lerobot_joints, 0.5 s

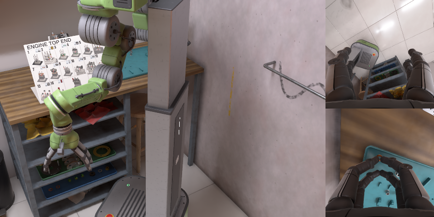R joints 94 18 30 50 41 -120 -124, 45 -705 836, 0 0 -100, 33 94 0, 1, tips 19 -8 147, 18 9 147, -18 5 145, -18 -6 145. L joints 87 -61 91 76 129 136 -116, 95 468 925, 0 0 -100, 93 37 0, 126, tips 18 74 147, 18 -74 147, -18 -74 147, -18 74 147. Torso joints 745. Base. Camera -506 1272 1782, 26 -80 -54, -95 -32 2
{"right_j1.pos": 94.0, "right_j2.pos": 18.0, "right_j3.pos": 29.7, "right_j4.pos": 49.6, "right_j5.pos": 41.2, "right_j6.pos": -120.3, "right_j7.pos": -123.8, "right_grip.pos": 1, "right_thumb_x.pos": 18.8, "right_thumb_y.pos": -7.7, "right_thumb_z.pos": 146.7, "right_index_x.pos": 18.4, "right_index_y.pos": 9.0, "right_index_z.pos": 146.6, "right_middle_x.pos": -18.4, "right_middle_y.pos": 5.5, "right_middle_z.pos": 145.4, "right_ring_x.pos": -18.4, "right_ring_y.pos": -5.9, "right_ring_z.pos": 145.3, "left_j1.pos": 87.0, "left_j2.pos": -60.9, "left_j3.pos": 91.3, "left_j4.pos": 76.3, "left_j5.pos": 129.2, "left_j6.pos": 135.9, "left_j7.pos": -116.1, "left_grip.pos": 100, "left_thumb_x.pos": 18.4, "left_thumb_y.pos": 74.0, "left_thumb_z.pos": 146.6, "left_index_x.pos": 18.4, "left_index_y.pos": -74.1, "left_index_z.pos": 146.5, "left_middle_x.pos": -18.4, "left_middle_y.pos": -74.1, "left_middle_z.pos": 146.5, "left_ring_x.pos": -18.4, "left_ring_y.pos": 74.1, "left_ring_z.pos": 146.5, "t1.pos": 744.9, "forward.pos": 0.0, "left.pos": 0.0, "turn_left.pos": 0.0}

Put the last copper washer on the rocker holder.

{"right_j1.pos": 87.3, "right_j2.pos": 18.2, "right_j3.pos": 32.3, "right_j4.pos": 48.7, "right_j5.pos": 44.2, "right_j6.pos": -123.2, "right_j7.pos": -121.0, "right_grip.pos": 0, "right_thumb_x.pos": 18.5, "right_thumb_y.pos": 0.6, "right_thumb_z.pos": 142.9, "right_index_x.pos": 18.4, "right_index_y.pos": -4.4, "right_index_z.pos": 140.0, "right_middle_x.pos": -18.4, "right_middle_y.pos": -4.4, "right_middle_z.pos": 140.9, "right_ring_x.pos": -18.4, "right_ring_y.pos": 4.7, "right_ring_z.pos": 140.7, "left_j1.pos": 87.0, "left_j2.pos": -60.8, "left_j3.pos": 91.3, "left_j4.pos": 76.2, "left_j5.pos": 129.2, "left_j6.pos": 135.9, "left_j7.pos": -116.1, "left_grip.pos": 100, "left_thumb_x.pos": 18.4, "left_thumb_y.pos": 74.0, "left_thumb_z.pos": 146.6, "left_index_x.pos": 18.4, "left_index_y.pos": -74.1, "left_index_z.pos": 146.5, "left_middle_x.pos": -18.4, "left_middle_y.pos": -74.1, "left_middle_z.pos": 146.5, "left_ring_x.pos": -18.4, "left_ring_y.pos": 74.1, "left_ring_z.pos": 146.5, "t1.pos": 745.0, "forward.pos": 0.0, "left.pos": -0.2, "turn_left.pos": 0.0}
